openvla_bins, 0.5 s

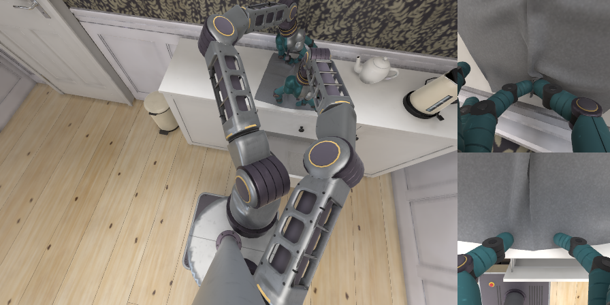R 341 -284 1027, 4 18 98, 98 17 -7, 74, tips 0 -53 232, 37 164 207, 0 50 234, -37 164 207. L 398 -569 1129, 42 18 89, -89 -11 44, 0, tips 0 14 232, 37 -124 232, 0 -13 235, -37 -124 232. Camera 1740, 0 -37 -93

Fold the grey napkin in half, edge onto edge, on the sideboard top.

126 139 124 119 126 130 99 128 128 128 128 128 128 128 129 129 128 128 128 128 128 128 128 128 128 0 128 128 128 128 128 128 128 128 128 128 128 128
